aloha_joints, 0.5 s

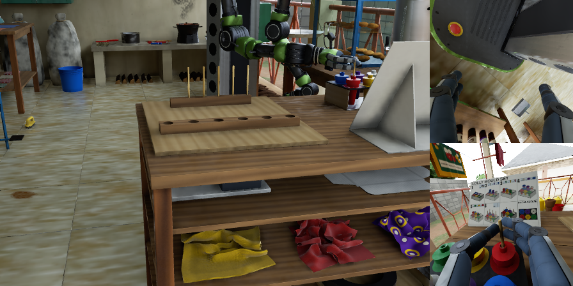R joints -3 7 85 84 -27 9, 739 -169 949, 98 -18 -4, -18 -98 -3, 3, tips 0 -11 145, 12 8 147, -12 9 147. L joints 21 -19 60 0 -105 0, 37 206 525, -38 -14 -91, -86 -31 41, 126, tips 0 75 145, 12 -74 147, -12 -74 146. Torso joints 608. Base. Camera 1647 -1392 1179, -76 55 -33, 59 81 1
[0.360, -0.334, 1.050, -0.007, -1.832, -0.006, 1.00, 0.000, 0.075, 0.145, 0.012, -0.074, 0.147, -0.012, -0.074, 0.146, -0.052, 0.121, 1.488, 1.469, -0.468, 0.161, 0.03, 0.000, -0.011, 0.145, 0.012, 0.008, 0.147, -0.012, 0.009, 0.147, 0.608, 0.000, 0.000, 0.000]

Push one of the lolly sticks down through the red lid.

[0.361, -0.334, 1.050, -0.008, -1.832, -0.007, 1.00, 0.000, 0.075, 0.145, 0.012, -0.074, 0.147, -0.012, -0.074, 0.146, -0.052, 0.126, 1.432, 1.566, -0.465, 0.052, 0.00, 0.000, -0.010, 0.145, 0.012, 0.006, 0.145, -0.012, 0.008, 0.146, 0.608, 0.000, 0.000, 0.000]
